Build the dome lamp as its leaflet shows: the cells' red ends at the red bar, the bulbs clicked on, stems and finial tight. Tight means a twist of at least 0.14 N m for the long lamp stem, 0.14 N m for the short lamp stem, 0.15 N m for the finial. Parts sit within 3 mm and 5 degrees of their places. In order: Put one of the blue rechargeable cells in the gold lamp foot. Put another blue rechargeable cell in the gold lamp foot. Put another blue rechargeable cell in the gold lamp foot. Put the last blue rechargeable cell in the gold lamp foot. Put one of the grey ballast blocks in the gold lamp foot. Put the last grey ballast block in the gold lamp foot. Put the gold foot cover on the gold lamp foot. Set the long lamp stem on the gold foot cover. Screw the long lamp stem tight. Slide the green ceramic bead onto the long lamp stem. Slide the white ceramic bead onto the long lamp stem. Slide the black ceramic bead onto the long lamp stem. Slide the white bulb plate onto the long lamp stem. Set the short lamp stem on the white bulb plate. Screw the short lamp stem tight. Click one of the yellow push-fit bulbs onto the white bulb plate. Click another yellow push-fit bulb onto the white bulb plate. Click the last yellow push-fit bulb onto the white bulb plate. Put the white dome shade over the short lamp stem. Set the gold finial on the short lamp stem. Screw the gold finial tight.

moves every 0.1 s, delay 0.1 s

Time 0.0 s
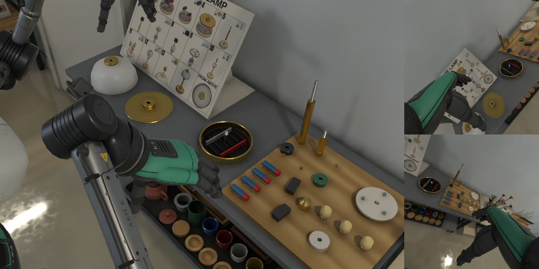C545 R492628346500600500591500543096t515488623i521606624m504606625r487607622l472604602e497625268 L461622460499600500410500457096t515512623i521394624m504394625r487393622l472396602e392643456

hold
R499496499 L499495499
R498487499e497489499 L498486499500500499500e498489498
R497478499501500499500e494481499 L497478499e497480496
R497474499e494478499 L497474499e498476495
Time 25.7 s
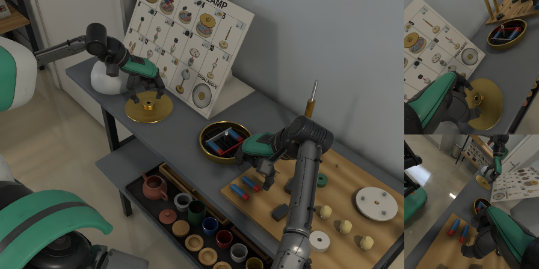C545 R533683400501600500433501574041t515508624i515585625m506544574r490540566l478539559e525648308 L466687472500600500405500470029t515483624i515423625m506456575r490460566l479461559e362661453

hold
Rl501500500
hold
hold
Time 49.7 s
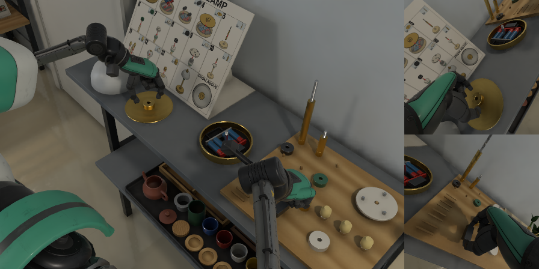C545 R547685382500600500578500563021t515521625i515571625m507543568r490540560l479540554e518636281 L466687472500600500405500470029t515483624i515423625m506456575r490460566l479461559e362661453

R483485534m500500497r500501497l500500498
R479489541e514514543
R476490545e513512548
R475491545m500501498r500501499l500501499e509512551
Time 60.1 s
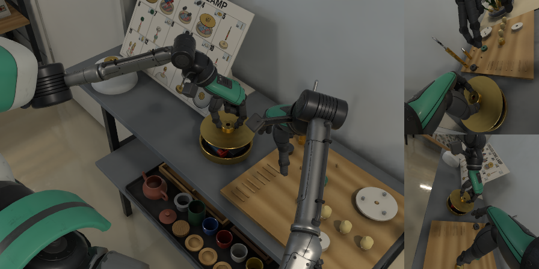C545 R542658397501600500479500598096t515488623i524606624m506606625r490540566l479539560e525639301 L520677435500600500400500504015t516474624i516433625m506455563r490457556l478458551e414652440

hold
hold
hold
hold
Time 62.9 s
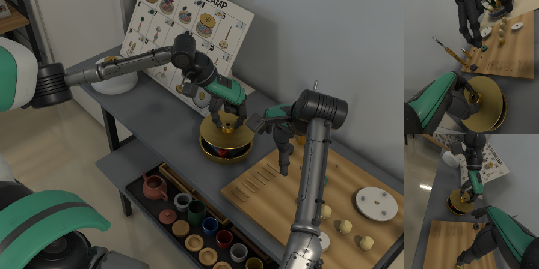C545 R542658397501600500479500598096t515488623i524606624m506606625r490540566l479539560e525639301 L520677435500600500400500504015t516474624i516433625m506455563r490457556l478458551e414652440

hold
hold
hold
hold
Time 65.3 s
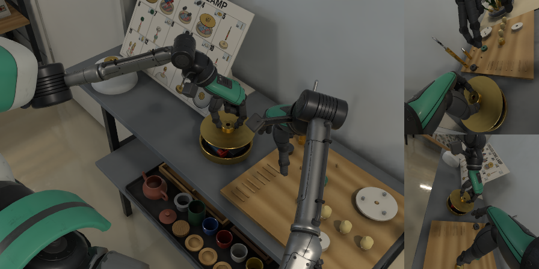C545 R542658397501600500479500598096t515488623i524606624m506606625r490540566l479539560e525639301 L520677435500600500400500504015t516474624i516433625m506455563r490457556l478458551e414652440

hold
hold
hold
hold
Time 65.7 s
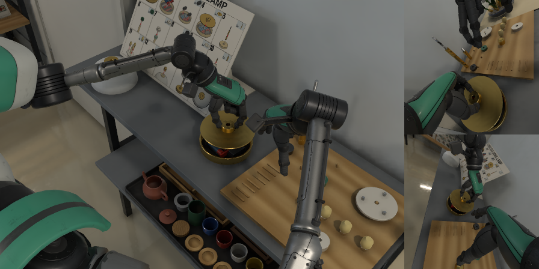C545 R542658397501600500479500598096t515488623i524606624m506606625r490540566l479539560e525639301 L520677435500600500400500504015t516474624i516433625m506455563r490457556l478458551e414652440

hold
hold
hold
hold
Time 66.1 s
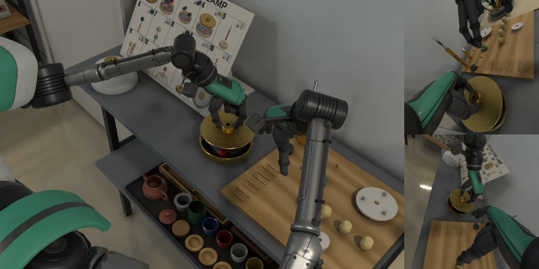C545 R542658397501600500479500598096t515488623i524606624m506606625r490540566l479539560e525639301 L520677435500600500400500504015t516474624i516433625m506455563r490457556l478458551e414652440

hold
hold
hold
hold
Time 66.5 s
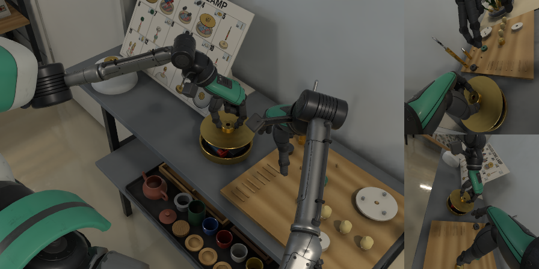C545 R542658397501600500479500598096t515488623i524606624m506606625r490540566l479539560e525639301 L520677435500600500400500504015t516474624i516433625m506455563r490457556l478458551e414652440

hold
hold
hold
hold
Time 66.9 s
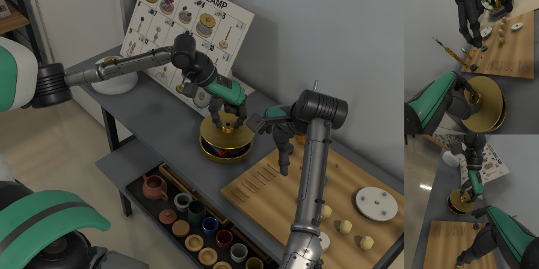C545 R542658397501600500479500598096t515488623i524606624m506606625r490540566l479539560e525639301 L520677435500600500400500504015t516474624i516433625m506455563r490457556l478458551e414652440

hold
hold
hold
hold
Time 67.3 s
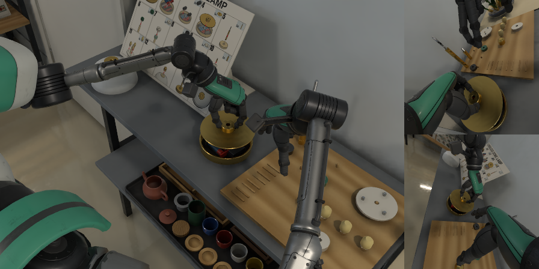C545 R542658397501600500479500598096t515488623i524606624m506606625r490540566l479539560e525639301 L520677435500600500400500504015t516474624i516433625m506455563r490457556l478458551e414652440

hold
hold
hold
hold
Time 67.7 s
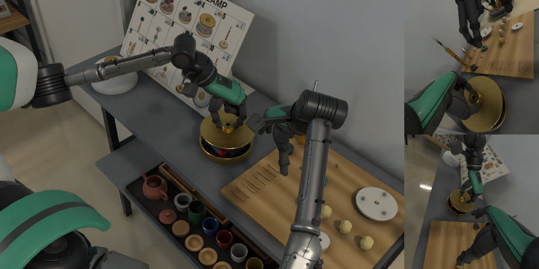C545 R542658397501600500479500598096t515488623i524606624m506606625r490540566l479539560e525639301 L520677435500600500400500504015t516474624i516433625m506455563r490457556l478458551e414652440

hold
hold
hold
Lt501479494
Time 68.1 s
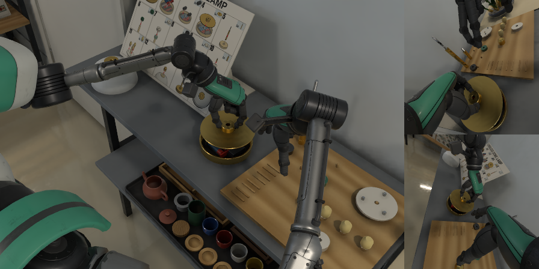C545 R542658397501600500479500598096t515488623i524606624m506606625r490540566l479539560e525639301 L520677435500600500400500504015t516474624i516433625m506455563r490457556l478458551e414652440

hold
hold
hold
hold
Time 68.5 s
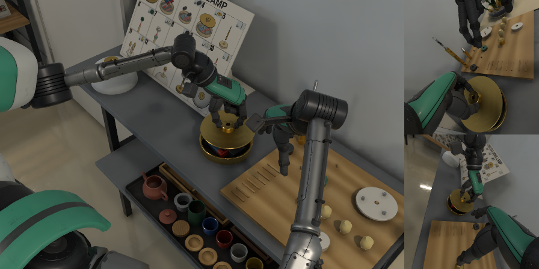C545 R542658397501600500479500598096t515488623i524606624m506606625r490540566l479539560e525639301 L520677435500600500400500504014t515473624i516433625m506455563r490457556l478458551e414652440

hold
hold
L499499501
L498500502
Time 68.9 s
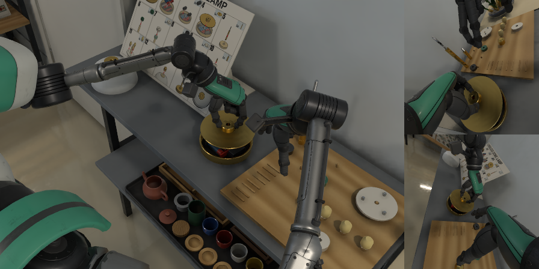C545 R542658397501600500479500598096t515488623i524606624m506606625r490540566l479539560e525639301 L520677435500600500400500504014t515473624i516433625m506455563r490457556l478458551e414652440

L498502501
L499504500
L499505500
L499504500
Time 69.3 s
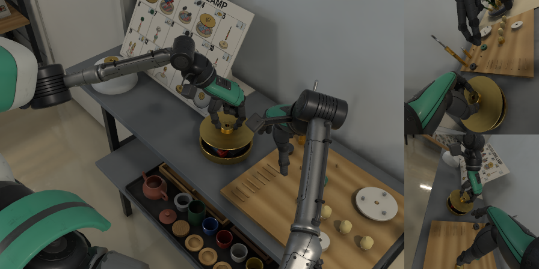C545 R542658397501600500479500598096t515488623i524606624m506606625r490540566l479539560e525639301 L519679436500600500400500504014t515473624i516433625m506455563r490457556l478458551e414653440

L499504500
L500504500
L500505500
L500505500
